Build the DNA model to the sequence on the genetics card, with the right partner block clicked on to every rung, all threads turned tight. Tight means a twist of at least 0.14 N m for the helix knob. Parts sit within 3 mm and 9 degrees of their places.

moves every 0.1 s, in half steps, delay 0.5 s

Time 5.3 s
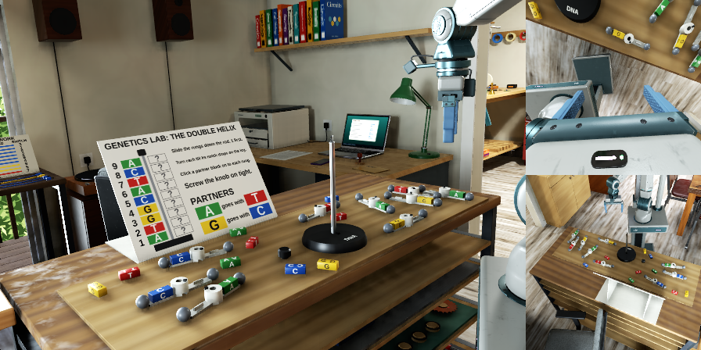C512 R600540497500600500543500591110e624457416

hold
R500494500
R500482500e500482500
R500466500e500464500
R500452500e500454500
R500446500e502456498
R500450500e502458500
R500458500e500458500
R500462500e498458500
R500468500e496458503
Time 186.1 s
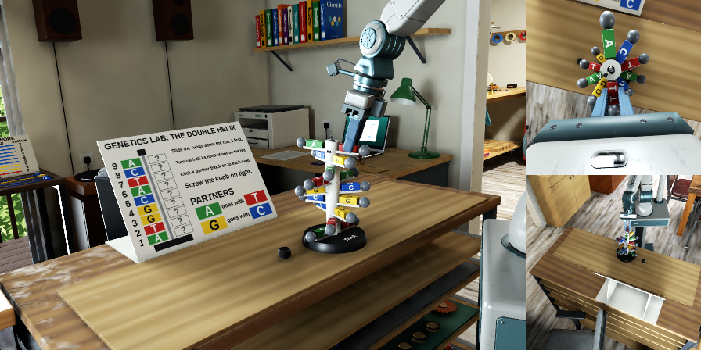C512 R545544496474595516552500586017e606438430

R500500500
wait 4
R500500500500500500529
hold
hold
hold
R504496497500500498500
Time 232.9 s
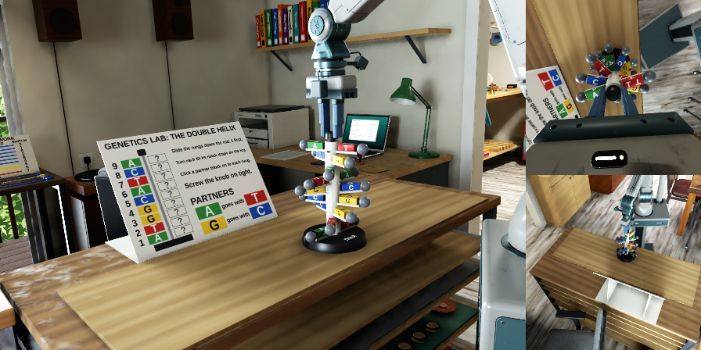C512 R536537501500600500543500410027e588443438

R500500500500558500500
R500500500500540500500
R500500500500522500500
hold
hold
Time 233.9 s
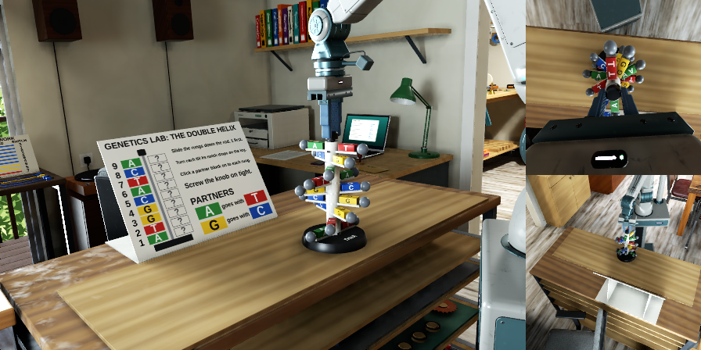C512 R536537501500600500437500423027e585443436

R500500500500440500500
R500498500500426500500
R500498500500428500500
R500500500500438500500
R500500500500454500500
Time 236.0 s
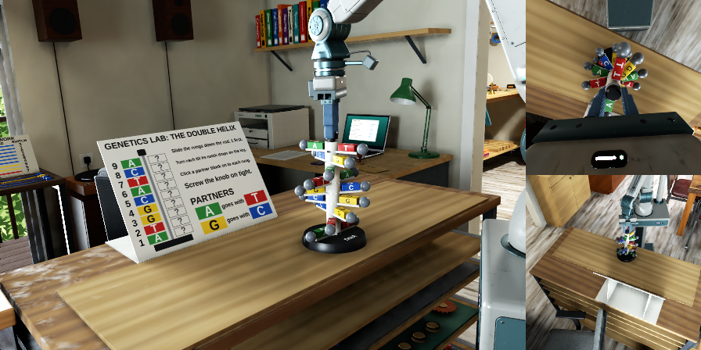C512 R536537501500600500453500412027e585443436

R500500498500502500523
hold
hold
hold
hold
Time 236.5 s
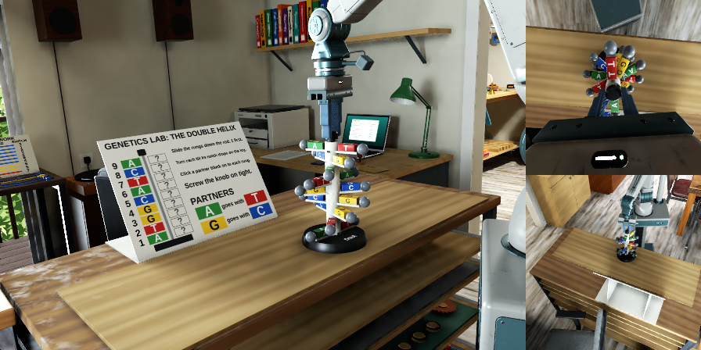C512 R536537501500600500437500423027e585443436

R502490502
R502476500
R500452500
R500432500
R502434500
R502448500
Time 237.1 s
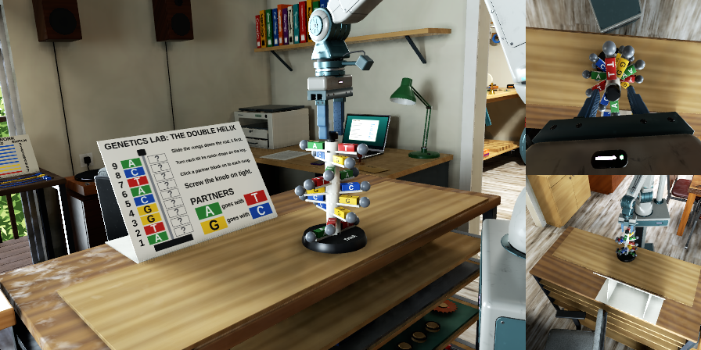C512 R536536501500600500436500423050e585443435

R500466500
R498482500
hold
R500498500
hold
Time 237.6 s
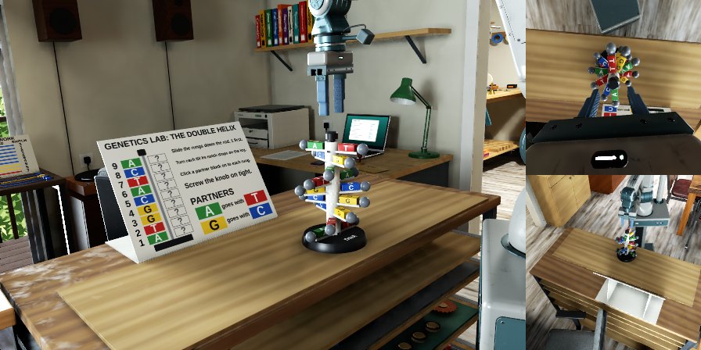C512 R536522501500600500436500423050e590442434

hold
R502502500498488500486
R502504498498472498500
R506508497497446496500
R507510495499424494500
R507514493499408492500
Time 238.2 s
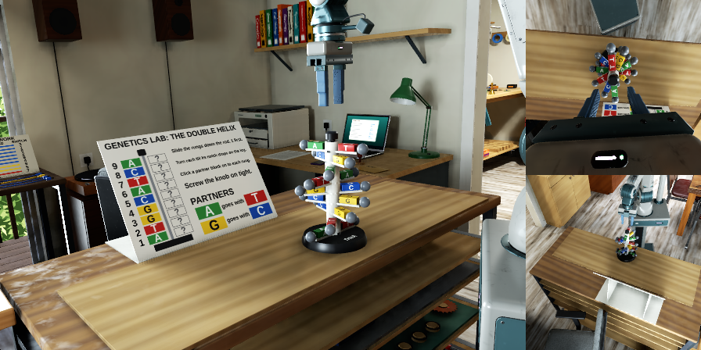C512 R536519501500600500436500423050e590441433

R509514493499400492500
R509514493501398490500
R509514493503396492500
R509514493505396491500
R509514495505396493500
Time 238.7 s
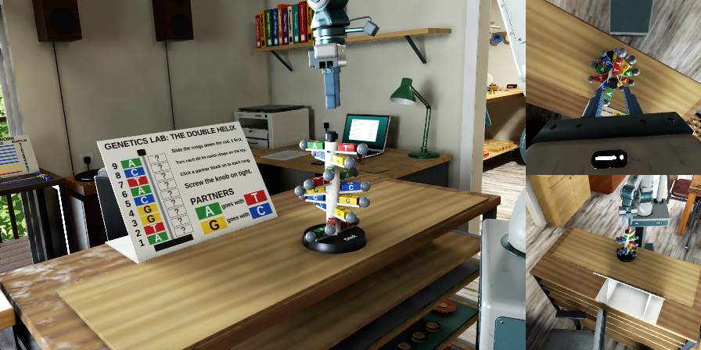C512 R538521500504600500485500401036e590442434

R509514493507396493500
R509514493507396495500
R509514493508396497500
R509514493508398499500
R509514493510398501500
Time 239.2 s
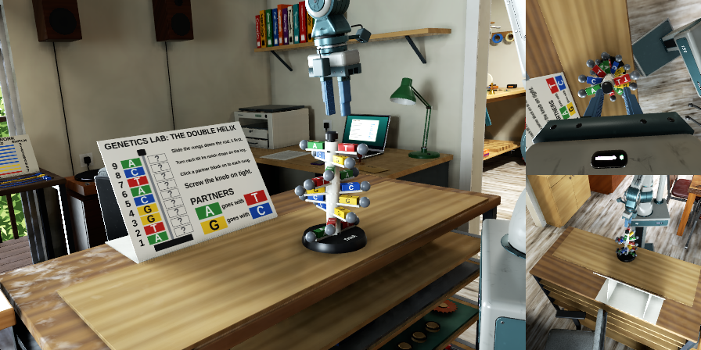C512 R540525498509599509572500430036e594440433

R509512493510398501500
R507512493508408501500
R505510495507420503500
R506508497505440503500
R506506497502458502500
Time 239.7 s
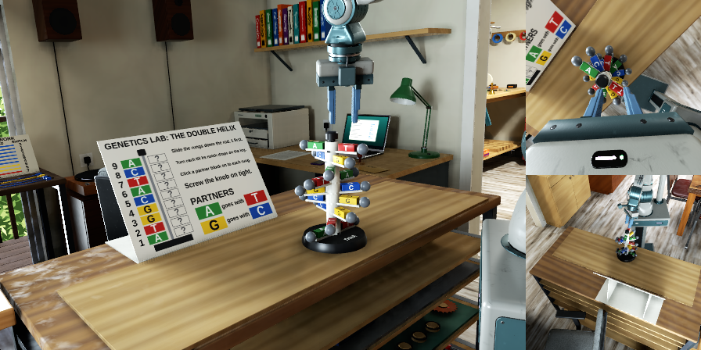C512 R542529496496598520598500517036e605438429

R502504498500476500500
R500502500500486500500
R500500500
hold
hold
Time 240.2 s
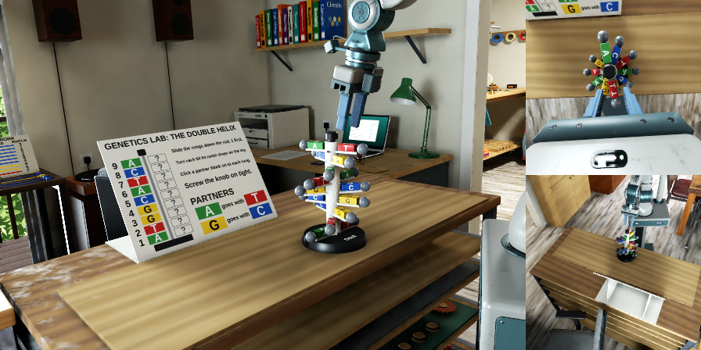C512 R544532495481597518568500573036e611438427

hold
R500514500
R500530500
R500542500
R500544500
R500538500
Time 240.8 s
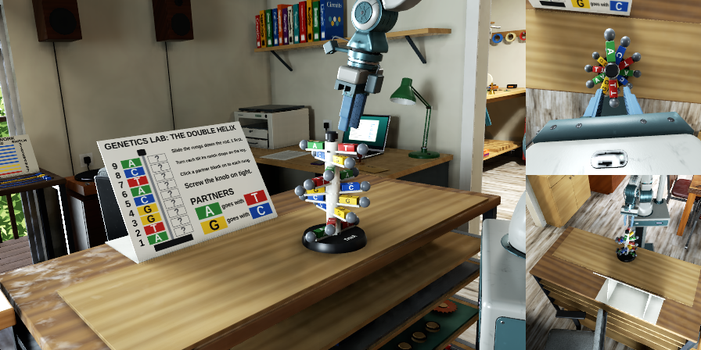C512 R544532495480597517563500577036e611438427

R500526500
R500514500
hold
hold
R500498500500500500485
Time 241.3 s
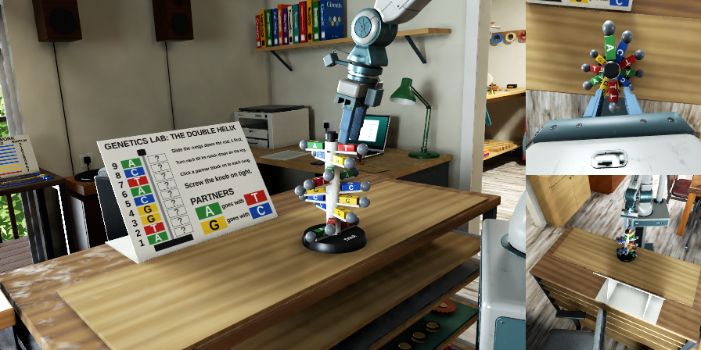C512 R544541494480597516563500577036e606438429

hold
hold
hold
hold
hold
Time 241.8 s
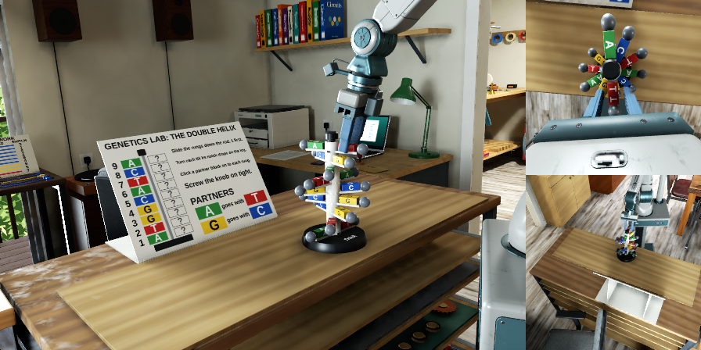C512 R544543495480597517563500577034e605438429

R502500502500494500500
R503500504500488500500
R505500507500484500500
R505500507500480500500
R505500507500484500500
R505500509500490500500
hold
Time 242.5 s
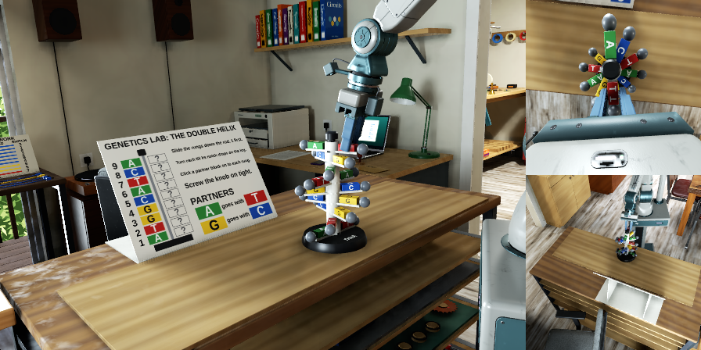C512 R544543495480597516560500580022e605438430

hold
hold
hold
hold
hold
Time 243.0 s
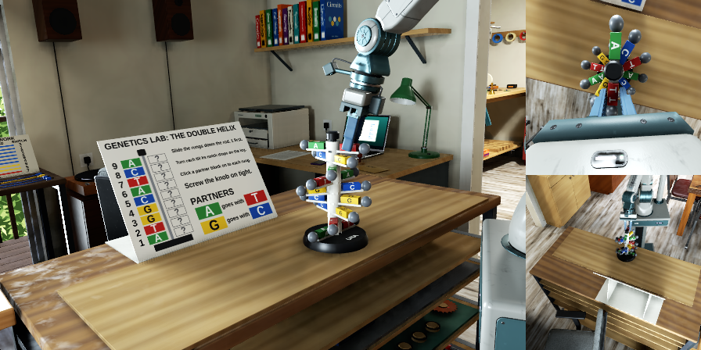C512 R545543495478597512550501586023e605438430

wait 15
R500500502500500500500
hold
hold
hold
R500500500500500500500
hold
hold
hold
R500500502500500500514
hold
hold
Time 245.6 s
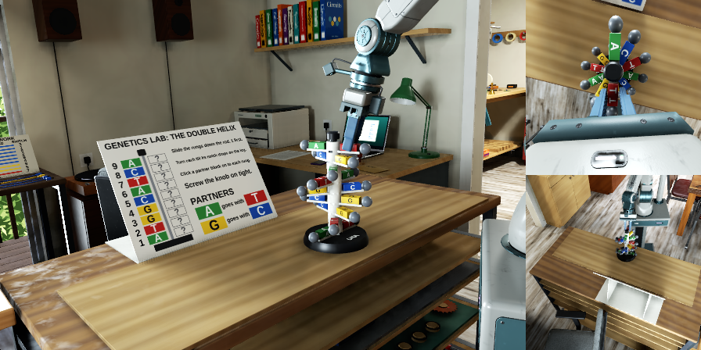C512 R545543495478597512550501586022e605438430

hold
R500498500
R502486502502500500500
R504470501
R508446497
R511430494
R515436492
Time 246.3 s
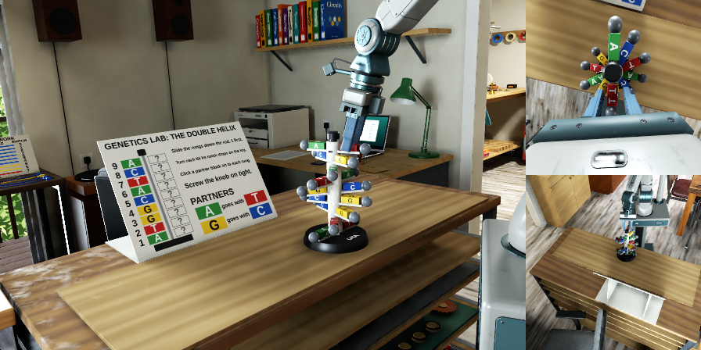C512 R545543496478597512550501586036e605438430

R515452492
R509474495
R506488499
R502496500
hold
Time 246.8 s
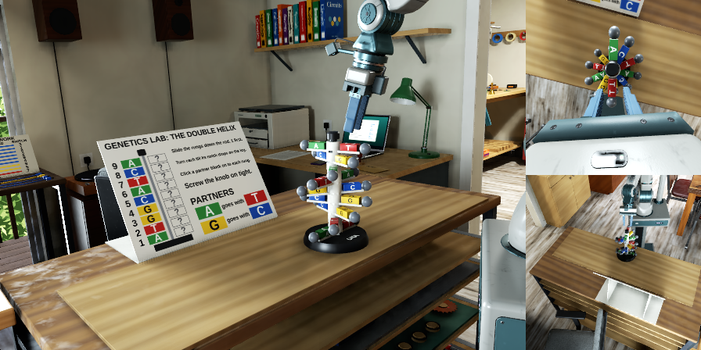C512 R547530495477597513550500586036e614438426

hold
R498500500500502500508
R496500503500514500500
R495500505498528498500
R491502507495554495500
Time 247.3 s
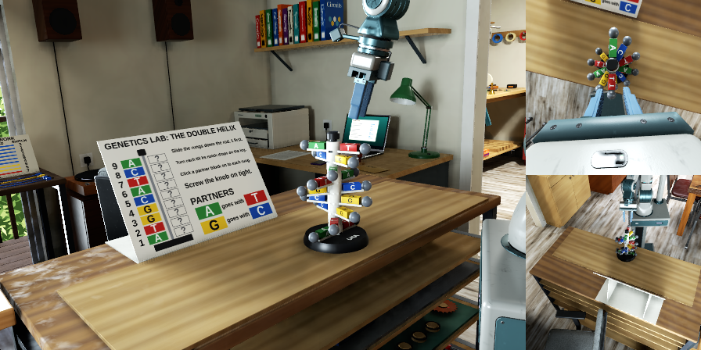C512 R549526494478597513550500586036e617438424

R485504510491580493500
R479504511489596494500
R479504511487604494500
R480504513487608496500
R480504513486608500500
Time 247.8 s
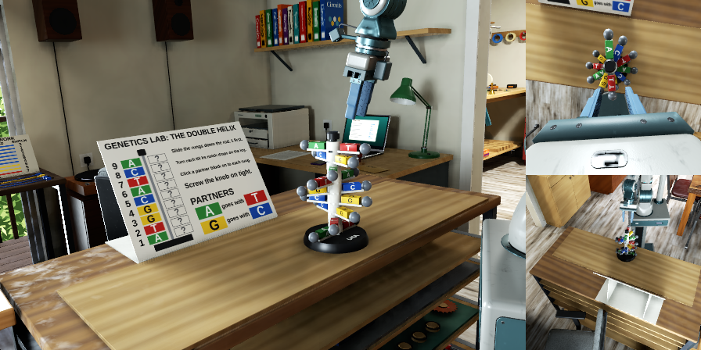C512 R547526495482597516568500574044e614438425

R480504513486608504500
R480504513489606506500
R481504511489596506500
R483504509491584507500
R489502508495564507500
